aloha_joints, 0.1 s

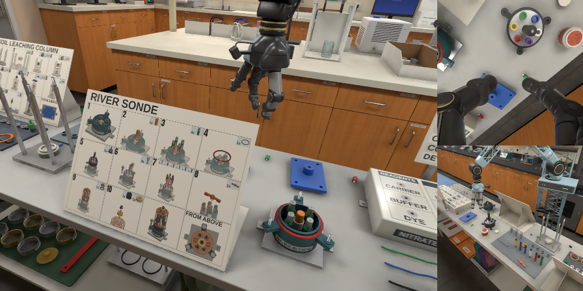R joints 46 44 11 87 -10 50 -57, 647 -471 230, 0 0 -100, 90 43 0, 36, tips 0 -31 176, 30 123 159, 0 28 178, -30 124 157. Torso joints 604. Base. Camera 3 -413 480, 86 6 -51, 11 -99 6
[0.798, 0.771, 0.185, 1.518, -0.169, 0.872, -0.998, 0.24, 0.000, -0.031, 0.176, 0.030, 0.123, 0.159, 0.000, 0.028, 0.178, -0.030, 0.124, 0.157, 0.604, 0.000, 0.000, 0.000]

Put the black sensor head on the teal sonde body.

[0.809, 0.769, 0.225, 1.541, -0.209, 0.858, -1.126, 0.23, 0.000, -0.030, 0.176, 0.030, 0.125, 0.156, 0.000, 0.028, 0.178, -0.030, 0.124, 0.157, 0.604, 0.000, 0.000, 0.000]
